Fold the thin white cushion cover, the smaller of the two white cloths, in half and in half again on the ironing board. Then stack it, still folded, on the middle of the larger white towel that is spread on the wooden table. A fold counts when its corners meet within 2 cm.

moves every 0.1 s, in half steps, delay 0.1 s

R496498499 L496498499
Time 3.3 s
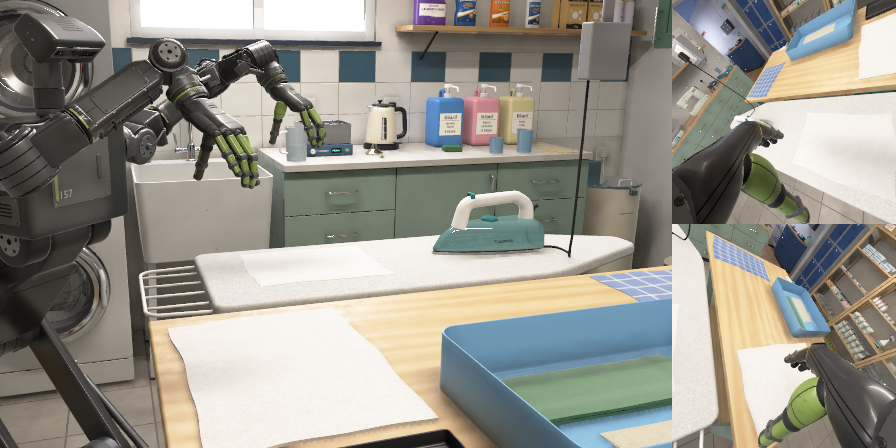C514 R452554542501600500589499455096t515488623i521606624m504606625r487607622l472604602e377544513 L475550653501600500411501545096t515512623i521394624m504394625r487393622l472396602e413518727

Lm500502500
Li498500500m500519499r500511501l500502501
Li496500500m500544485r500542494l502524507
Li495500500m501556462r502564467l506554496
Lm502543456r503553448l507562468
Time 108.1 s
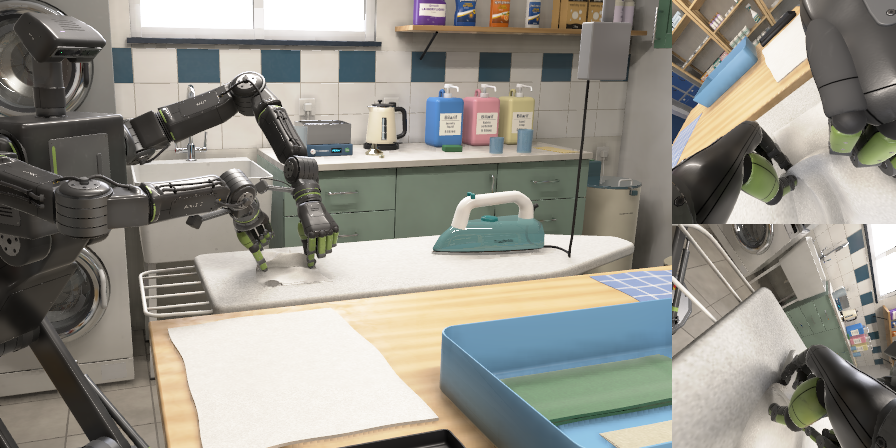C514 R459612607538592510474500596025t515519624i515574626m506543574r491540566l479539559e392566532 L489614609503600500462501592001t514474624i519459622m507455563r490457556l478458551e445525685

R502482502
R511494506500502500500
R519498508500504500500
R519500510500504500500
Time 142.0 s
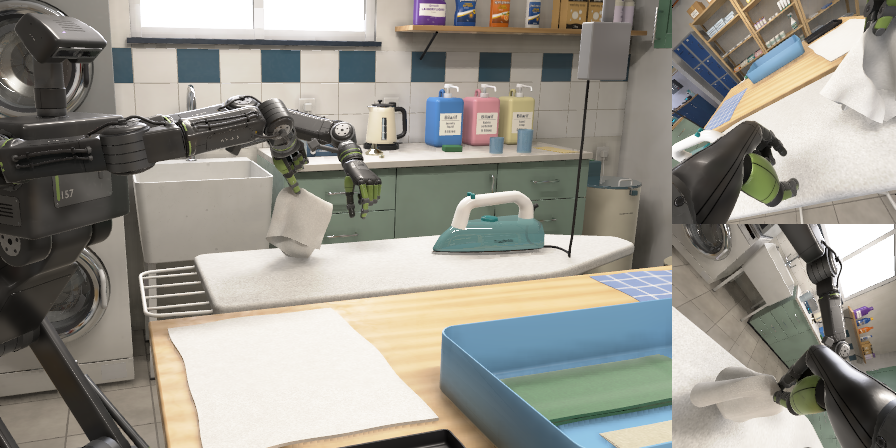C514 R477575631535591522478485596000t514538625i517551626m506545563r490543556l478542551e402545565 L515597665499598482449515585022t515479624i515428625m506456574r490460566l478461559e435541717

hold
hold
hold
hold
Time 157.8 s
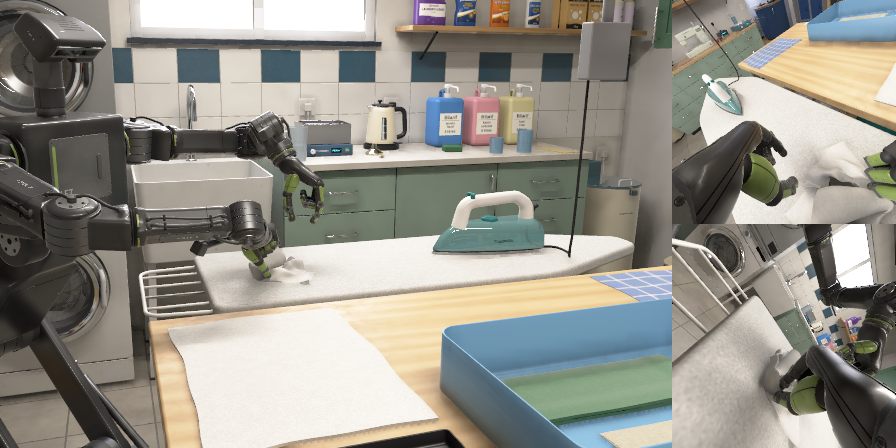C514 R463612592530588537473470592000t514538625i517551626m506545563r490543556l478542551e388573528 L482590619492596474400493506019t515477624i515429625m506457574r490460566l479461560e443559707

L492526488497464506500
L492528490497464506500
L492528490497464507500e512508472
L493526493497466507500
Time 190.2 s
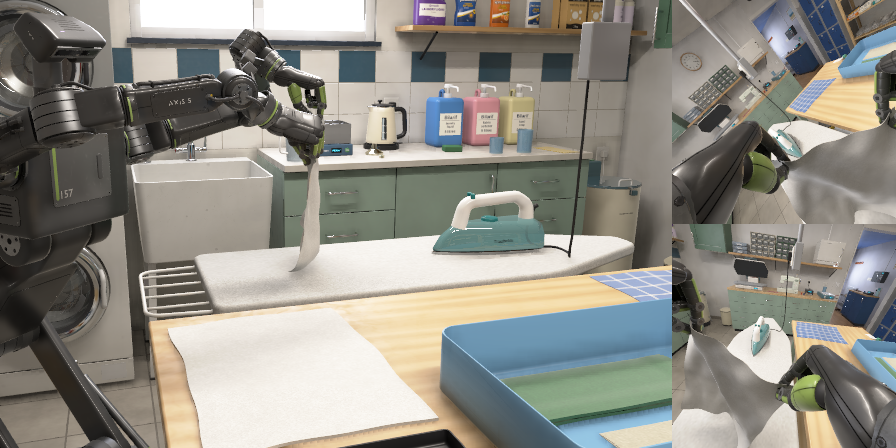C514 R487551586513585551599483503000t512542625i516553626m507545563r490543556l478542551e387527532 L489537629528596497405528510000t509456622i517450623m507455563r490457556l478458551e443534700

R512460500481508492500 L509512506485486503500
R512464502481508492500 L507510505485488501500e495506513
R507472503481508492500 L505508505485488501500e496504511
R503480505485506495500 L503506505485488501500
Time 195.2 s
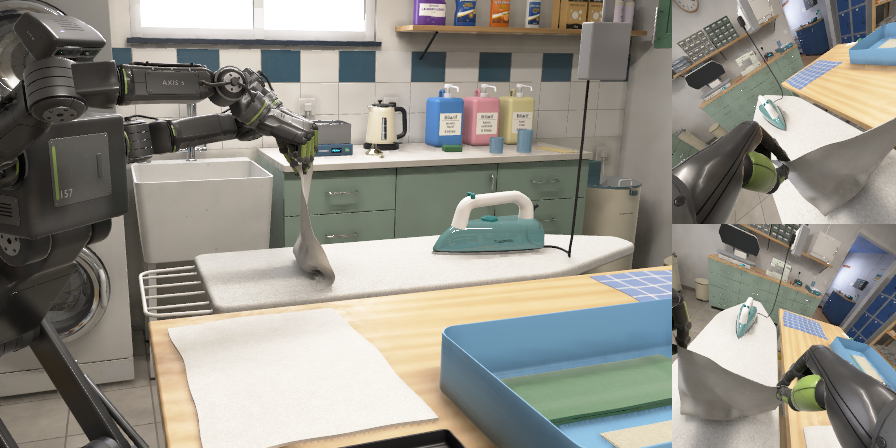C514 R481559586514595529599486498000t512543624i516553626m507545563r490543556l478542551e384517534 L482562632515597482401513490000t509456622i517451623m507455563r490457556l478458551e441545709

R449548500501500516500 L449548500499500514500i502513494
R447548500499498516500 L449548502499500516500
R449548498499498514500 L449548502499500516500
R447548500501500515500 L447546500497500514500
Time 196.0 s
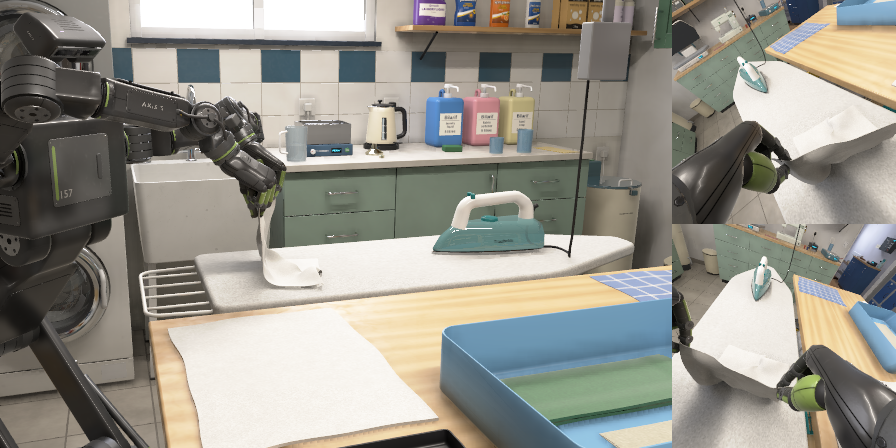C514 R459580586493595530600508498000t511543624i516553626m507545563r490543556l478542551e378516527 L460584632495598479401492490000t510456622i520451623m507455563r490457556l478458551e438551715

R467552500501500516500 L463550501499500518500
R486550499499498514500 L482544501499500516500
R502544498499498514500 L498538500500500512500
R523542498500500512500 L518536499500500510500
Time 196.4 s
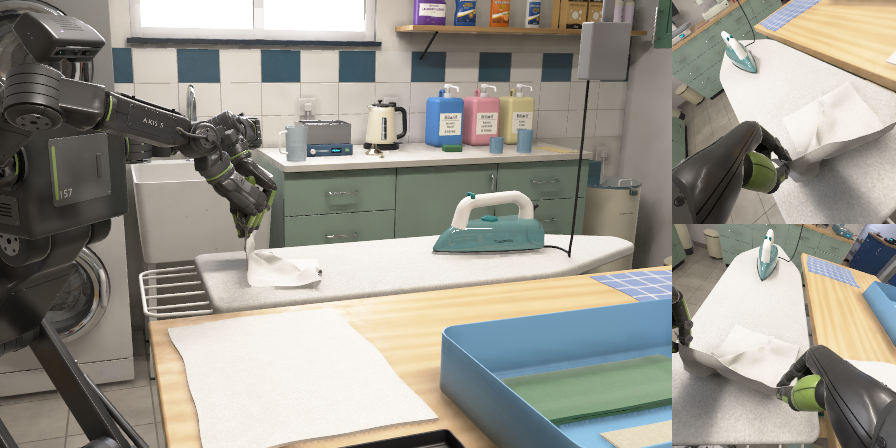C514 R454591586482594530598519499000t511543624i516553626m507545563r490543556l478542551e379519526 L454594632483596478402481490000t510456622i520451623m507455563r490457556l478458551e437554716

R539538499500500508500 L535532501498500508500
R547538499501500506500 L541532500499500506500
R549538497501500506500 L543530500499500506500
R549538497499500504500e538548536 L543530498499500506500
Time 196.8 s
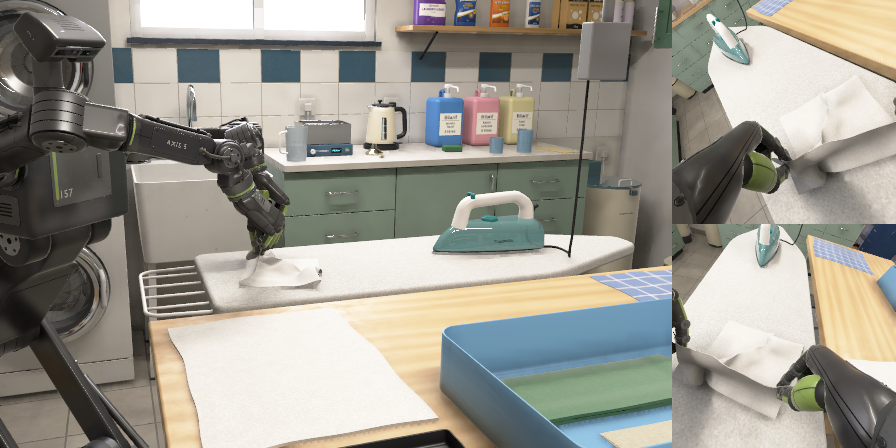C514 R462600586476592530597526499000t511543624i516553626m507545563r490543556l478542551e387529529 L461602632477595478404474490000t510456622i520451623m507455563r490457556l478458551e436557717

R547534497499500504500e535544541 L541530498499500504500
R545530497 L539526499500500502500
R541526498500502502500 L537520499500500502500
R535520497 L533516500
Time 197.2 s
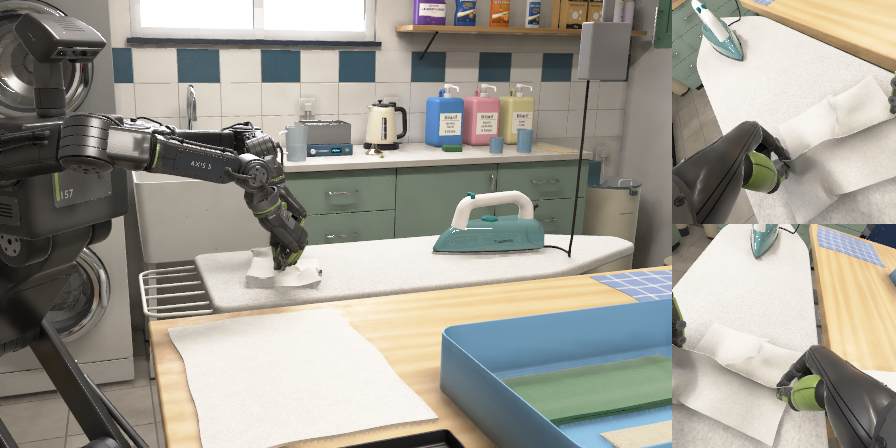C514 R473608586472591530596529499000t511543624i516553626m507545563r490543556l478542551e394539537 L471608632473594477405471490000t510456622i520451623m507455563r490457556l478458551e437559715

R529518497e521546530 L527514499
R525512499500500498500e514542525 L520510500
R517510497e510530522 L515506499
R509504498e505518515 L508502500
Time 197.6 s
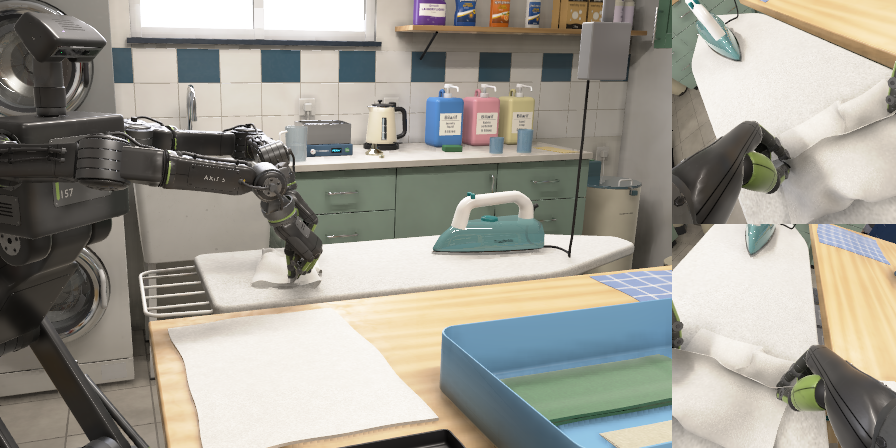C514 R480612586472591531595530498000t511543624i516553626m507545563r490543556l478542551e398548544 L477612632473593477405470490000t510456622i520451623m507455563r490457556l478458551e439560713

R500498498
hold
hold
hold
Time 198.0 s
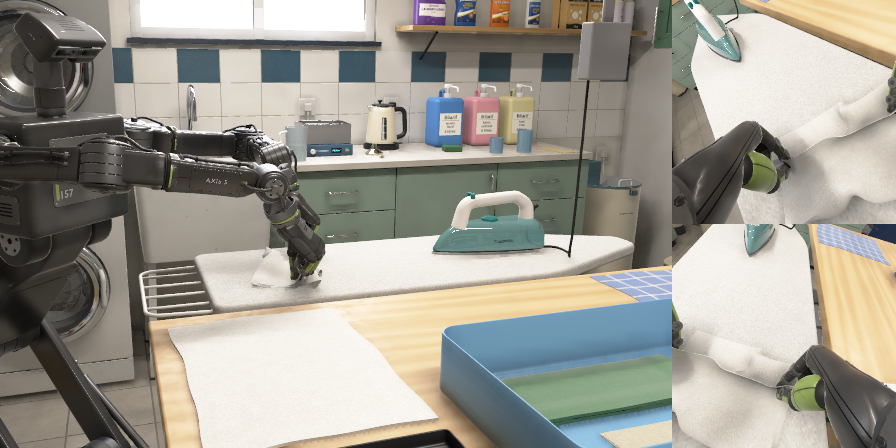C514 R481612586472591530595530498000t511543624i516553626m507545563r490543556l478542551e399550545 L478612632473594477405470490000t510456622i520451623m507455563r490457556l478458551e439561713

hold
hold
hold
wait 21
R490484498499500496500 L494484499501500496500
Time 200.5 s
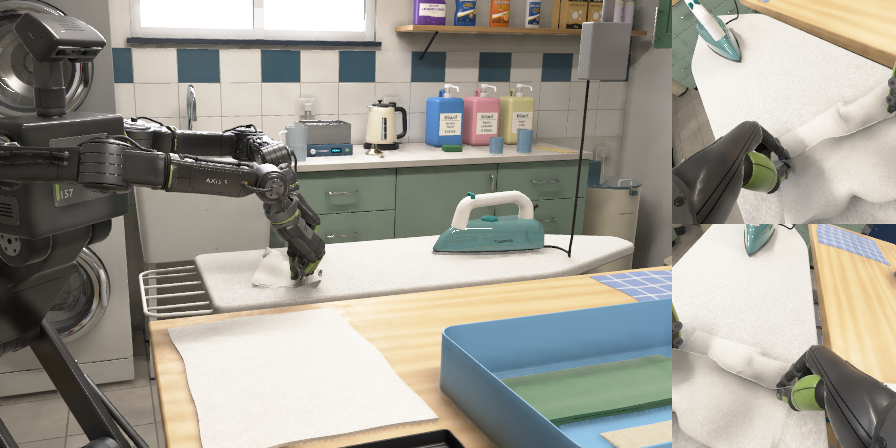C514 R481612586472591530595530498000t511543624i516553626m507545563r490543556l478542551e399550545 L478612632473594477405470490000t510456622i520451623m507455563r490457556l478458551e439561713

R486468499500500492500e491490472 L490468500502500492500
R484446497500500488500e481476462 L488450500500500488500
R482432497501500486500 L488438500501500486500
R486420497499500484500 L494428499501500484500
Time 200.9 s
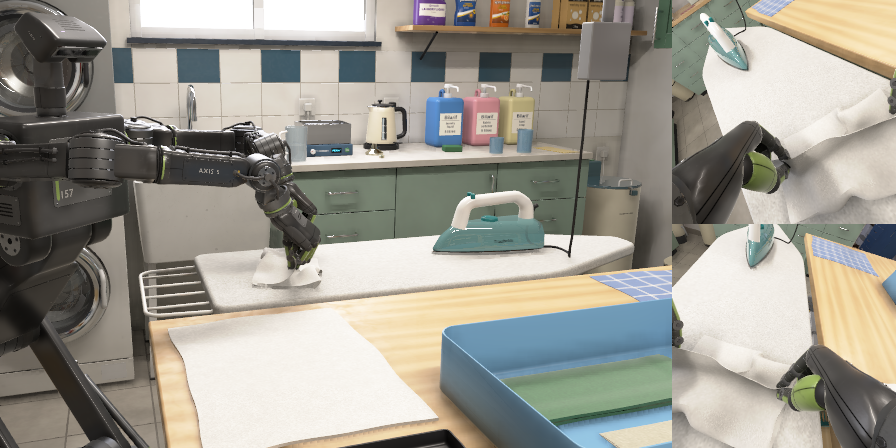C514 R479605586478593530597523498000t511543624i516553626m507545563r490543556l478542551e396547540 L476605632480595477403477490000t510456622i520451623m507455563r490457556l478458551e438559714

R492414498499500482500 L500422498503500482500e504472499
R500410500499500482500 L507418497503500482500
R504408499499500482500 L511416498502500480500
R511410498500500480500e486458497 L516420499502500480500
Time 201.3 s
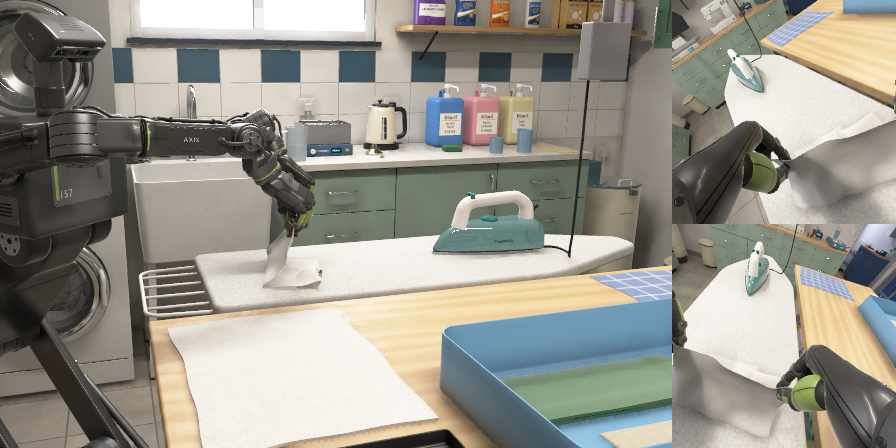C514 R479587586491595530599510498000t511543624i516552625m507545563r490543556l478542551e392537534 L478588632492598479401490489000t510456622i520451623m507455563r490457556l478458551e439554713

R515412499500500478500e487460502 L523422498502500478500
R519414497500500478500 L527420497503502476500
R523416498499500475500 L529422497503502476500
R529416497499500475500 L533424498503500476500
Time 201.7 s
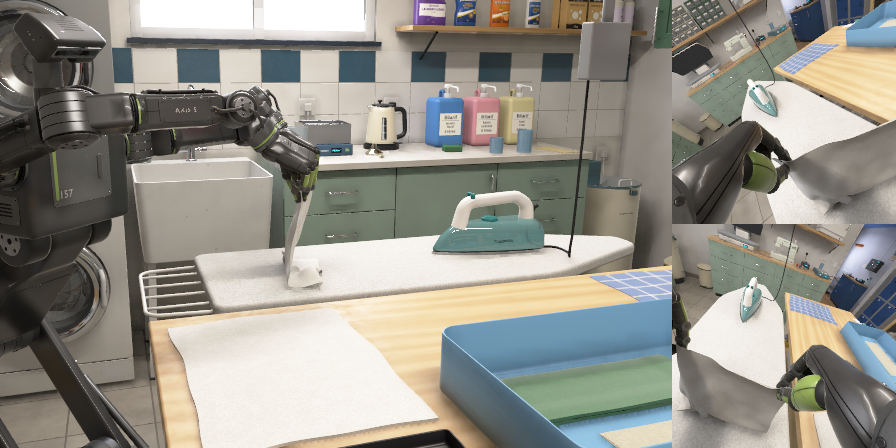C514 R483569585507595530600494498000t511543624i516552625m507545563r490543556l478542551e389528533 L484572632509598481401507490000t510456622i520452623m507455563r490457556l478458551e440549711

R533420498499500475500 L537424499503500476500
R535428499501500476500e504486519 L537430497503500476500e505478487
R535436499500500478500e508490522 L537438497502500478500e504480489
R535446497499500482500e512498525 L537448499502500480500e502486488
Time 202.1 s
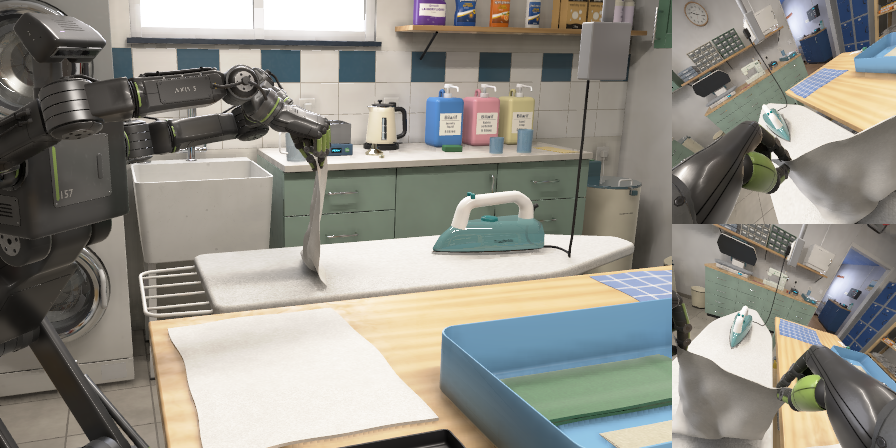C514 R492552586523593529597476498000t511543624i517552625m507545563r490543556l478542551e389525536 L493556632525595483403524490000t510456622i520452623m507455563r490457556l478458551e441545708

R533458496499500484500e515504527 L535460499501500484500
R533470498501500486500e517508530 L533470498501500486500
R529476497500500488500 L531478500502500488500
R525482497500500490500 L527484499502500492500
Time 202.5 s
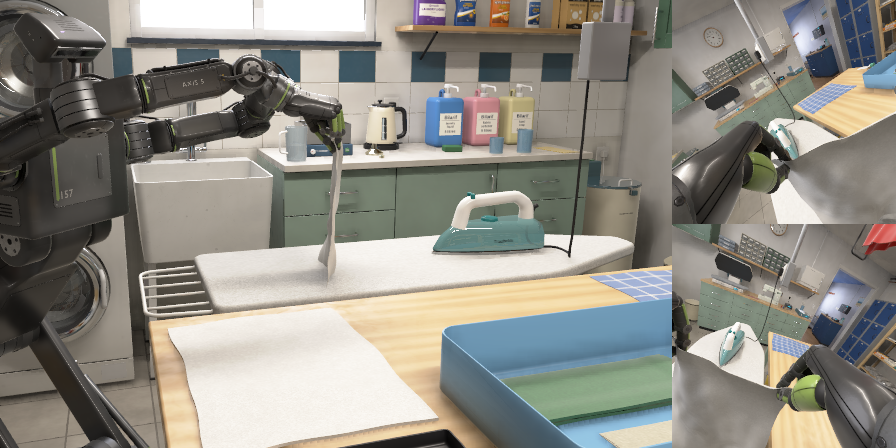C514 R500544585533590529594466499000t511543624i517552625m507545563r490543556l478542551e391525542 L501549632535592484407534491000t510456622i520452623m507455563r490457556l478458551e442543706

R521490498 L521490498499500494500
R517494497501502496500 L516494499499500494500
R511496498501502496500 L510496500
R502496498499500496500 L504498501
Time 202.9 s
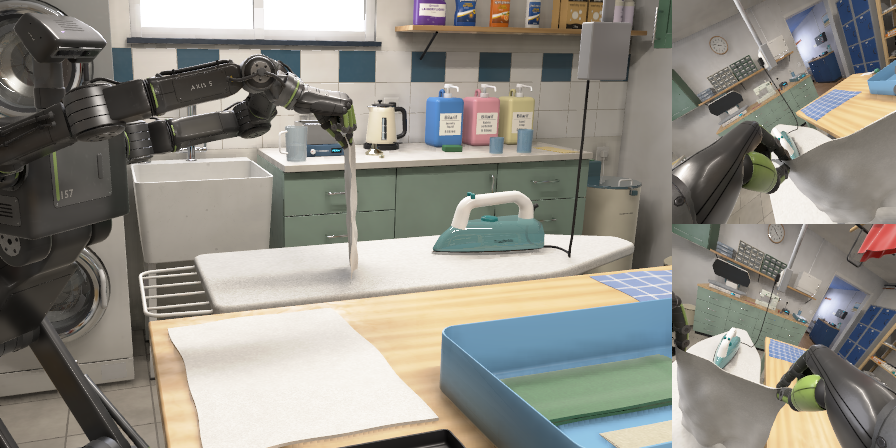C514 R506543585537588529593462498000t511543624i517552625m507545563r490543556l478542551e394527547 L507547631539591484408538491000t510456622i520452623m507455563r490457556l478458551e443543705

L498498500500500498500
hold
R496496497
hold
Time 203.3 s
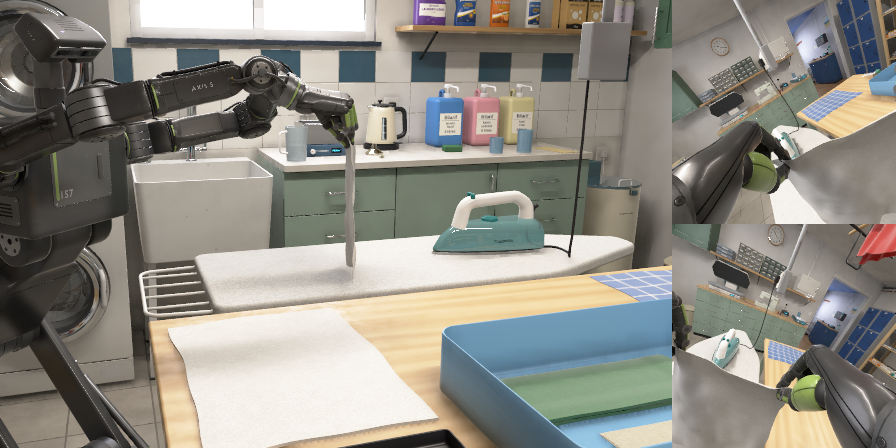C514 R506542585538588529592461499000t511543624i517552625m507545563r490543556l478542551e395527547 L507547631540590484408539491000t510456622i520452623m507455563r490457556l478458551e443543705

hold
hold
hold
hold
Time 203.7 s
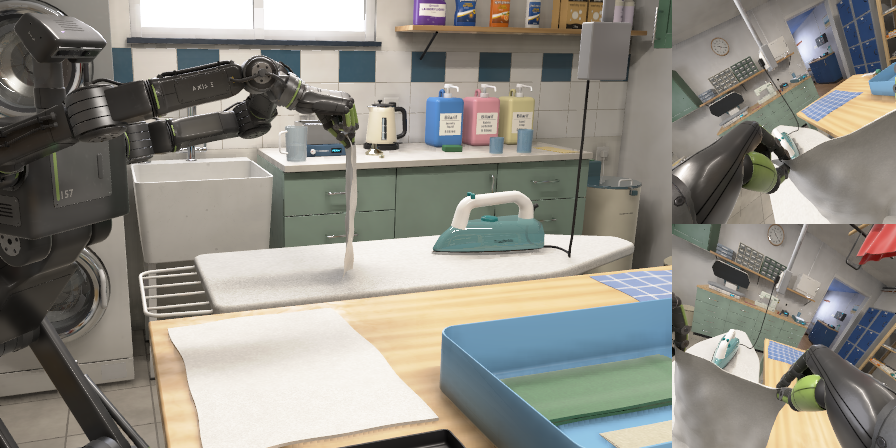C514 R506542585538588529592461499000t511543624i517552625m507545563r490543556l478542551e395527548 L507547631540590484408539491000t510456622i520452623m507455563r490457556l478458551e443543705

hold
hold
hold
hold
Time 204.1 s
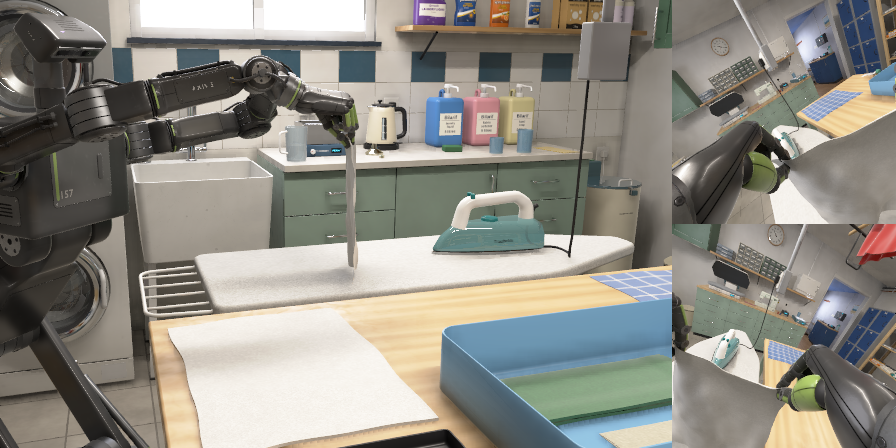C514 R506542585538588529592461499000t511543624i517552625m507545563r490543556l478542551e395527548 L507547631540590484408539491000t510456622i520452623m507455563r490457556l478458551e443543705

hold
hold
hold
hold
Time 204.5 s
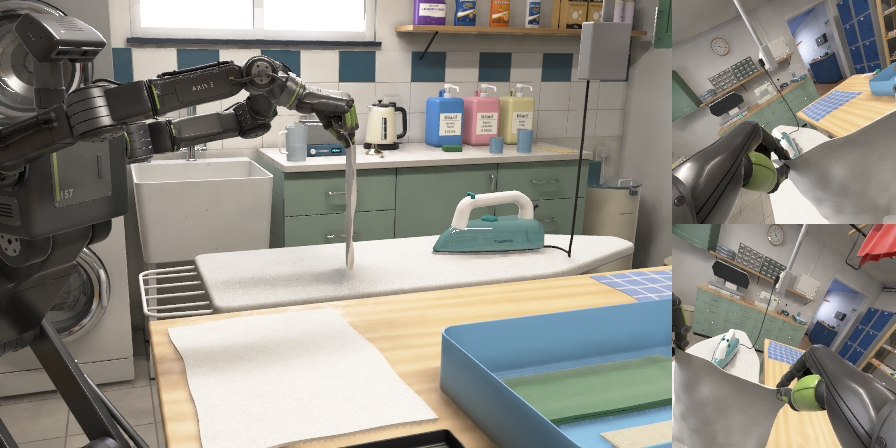C514 R506542585538588529592461499000t511543624i517552625m507545563r490543556l478542551e395527548 L507547631540590484408539491000t510456622i520452623m507455563r490457556l478458551e443543705

hold
hold
hold
hold
